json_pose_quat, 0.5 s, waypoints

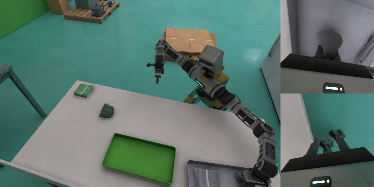R 369 -220 908, -1 0 -100, -57 -82 0, 55. L 339 671 836, 5 8 -100, 82 -57 0, 21. Base. Camera 957 597 1822, -31 -60 -74, -89 46 0
{"right": {"position": [0.369, -0.220, 0.908], "rotation": [0.000, 0.955, -0.298, -0.003], "gripper": 0.055}, "left": {"position": [0.339, 0.671, 0.836], "rotation": [0.024, -0.886, -0.461, -0.043], "gripper": 0.021}, "base": [0.000, 0.000, 0.000]}

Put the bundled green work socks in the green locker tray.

{"right": {"position": [0.369, -0.220, 0.907]}, "left": {"position": [0.341, 0.673, 0.830], "rotation": [0.025, -0.886, -0.461, -0.045], "gripper": 0.106}}
